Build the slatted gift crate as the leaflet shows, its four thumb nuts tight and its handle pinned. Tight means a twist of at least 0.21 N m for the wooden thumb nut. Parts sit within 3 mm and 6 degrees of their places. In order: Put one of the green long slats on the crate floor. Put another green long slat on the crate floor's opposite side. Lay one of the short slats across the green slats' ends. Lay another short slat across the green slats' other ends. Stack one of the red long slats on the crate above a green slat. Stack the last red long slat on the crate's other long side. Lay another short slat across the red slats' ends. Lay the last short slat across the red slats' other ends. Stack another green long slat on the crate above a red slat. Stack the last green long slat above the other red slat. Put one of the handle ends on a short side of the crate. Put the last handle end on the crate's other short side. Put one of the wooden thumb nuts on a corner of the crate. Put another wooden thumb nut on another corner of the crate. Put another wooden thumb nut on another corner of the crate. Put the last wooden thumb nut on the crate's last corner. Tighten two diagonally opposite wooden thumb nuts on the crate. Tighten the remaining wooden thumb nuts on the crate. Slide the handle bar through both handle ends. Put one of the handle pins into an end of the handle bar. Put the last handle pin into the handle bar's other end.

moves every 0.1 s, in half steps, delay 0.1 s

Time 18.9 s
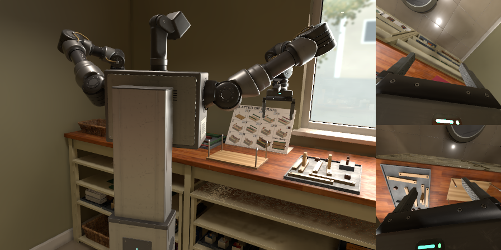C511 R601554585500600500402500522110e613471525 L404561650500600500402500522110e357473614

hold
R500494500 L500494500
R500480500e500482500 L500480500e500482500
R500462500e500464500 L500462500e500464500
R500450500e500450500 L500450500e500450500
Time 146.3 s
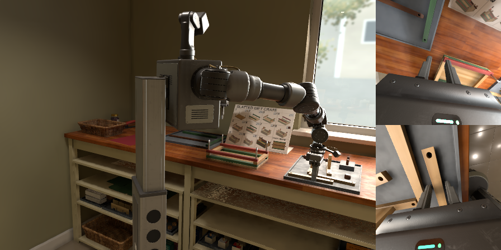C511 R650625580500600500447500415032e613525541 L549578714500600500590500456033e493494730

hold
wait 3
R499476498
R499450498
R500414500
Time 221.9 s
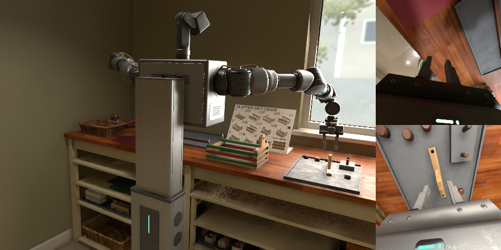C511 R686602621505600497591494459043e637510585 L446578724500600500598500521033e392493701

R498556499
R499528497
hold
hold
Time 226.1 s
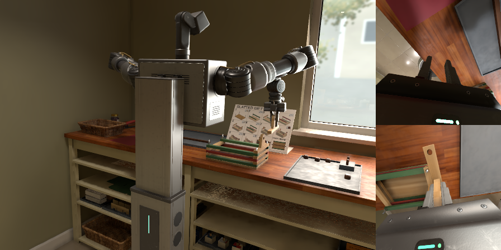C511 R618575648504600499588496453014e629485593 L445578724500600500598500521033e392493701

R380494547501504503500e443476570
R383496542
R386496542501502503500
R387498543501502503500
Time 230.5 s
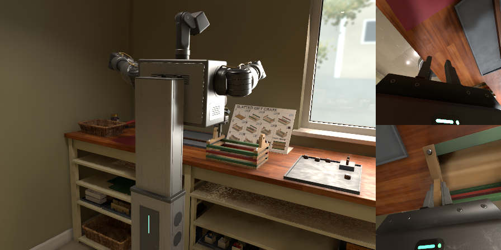C511 R544599677500600500585500447014e583502638 L445578724500600500598500521033e392493701

R501518498
R501508498
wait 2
R500504500500500500517
R498500499
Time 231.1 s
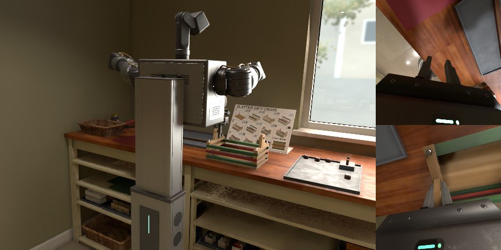C511 R544600677500600500585500447014e583503638 L445578724500600500598500521033e392493701

hold
hold
hold
R498476499
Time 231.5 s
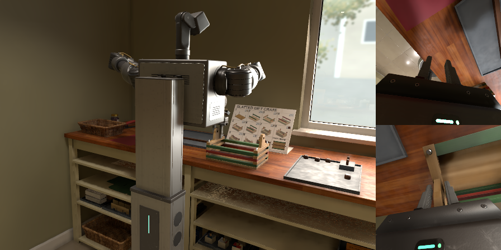C511 R544600677500600500585500447031e583503638 L445578724500600500598500521033e392493701

R500450500500500500509
R502414501
R506392499e508418481
R513386494500498500500
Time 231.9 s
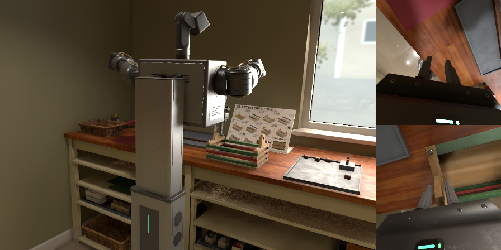C511 R544592677500600500585500447031e583498637 L445578724500600500598500521033e392493701

R527400484500496500500
R558432467500492500500
R588460448500488500500
R607486437498486499500
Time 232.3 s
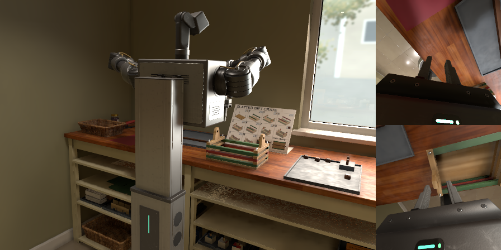C511 R549573675500600501586501449040e589483631 L445578724500600500598500521033e392493701

R609500433497484501500
R608510432497484501500e588494429
R606512431500484500500
R605514436500484500500
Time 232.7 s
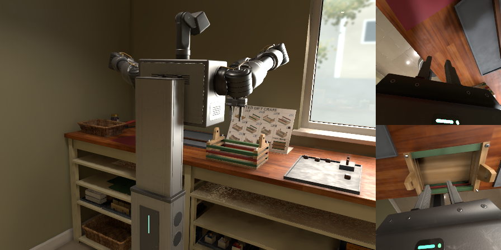C511 R567571664500600500590500457040e607481618 L446578724500600500598500521033e392493701

R606516438500484500500
R605518440500484500500
R607520441500484500500
R609522438498484499500e555512417
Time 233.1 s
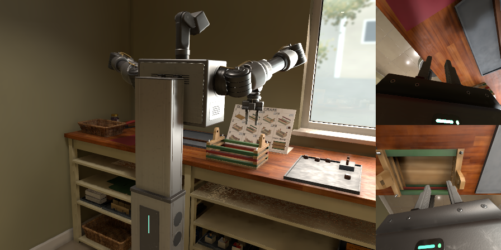C511 R590575650499600501595501468040e622482603 L445578724500600500598500521033e392493701

R609524433498484499500e550512413
R605522433500484500500e544512412
R603522432500484500500
R604524435501484498500
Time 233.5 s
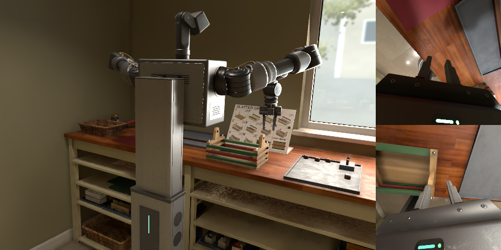C511 R608579639499600500597501477040e632485586 L445578724500600500598500521033e392493701

R604526437499484497500
R602526441498486499500
R603522443498486499500
R606524441500484500500
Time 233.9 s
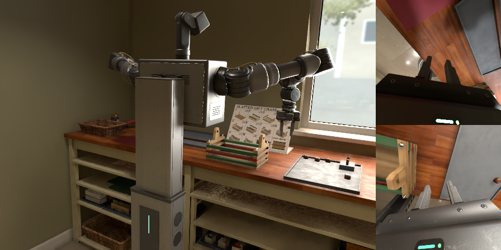C511 R631584625500600500599500489040e638489570 L446577724500600500598500521033e392493701

R606526438501484498500e516532436
R605530433500484500500e513534444
R605530433501484498500e511536452
R605530436500484500500e507532464
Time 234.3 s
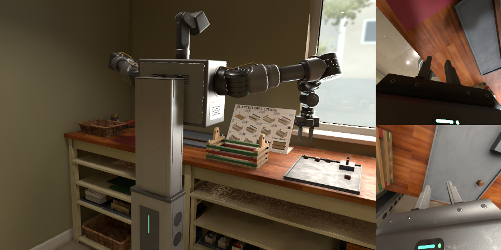C511 R651589614499600500600501500040e641495558 L445578724500600500598500521033e392493701

R607530437501484498500e506532477
R603532439499484497500e504534486
R598538440499484497500e504540498 L500500500
R597544445501484498500e503546509
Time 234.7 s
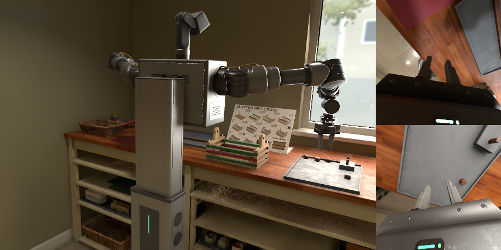C511 R672595601499600500599501510040e643501553 L445578724500600500598500521033e392493701

R595552448500486500500e501552534
R580566455500488500500e499564545
R562576464499490497500e495570547
R533572479e495564533
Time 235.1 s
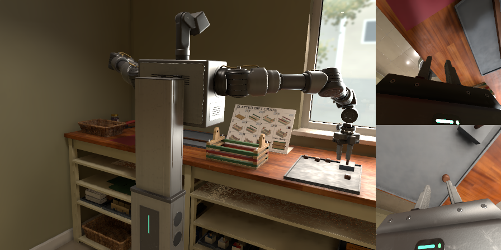C511 R689605591499600500598501519040e643511558 L446577724500600500598500521033e392493700

R513552492e497542519
R500528500e498522506
Re502506501
hold
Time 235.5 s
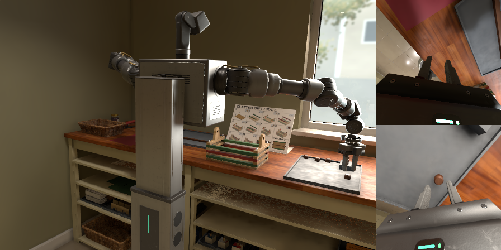C511 R694616587500600500598500522040e642521563 L446578724500600500598500521033e392493701

hold
hold
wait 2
R501500503
hold
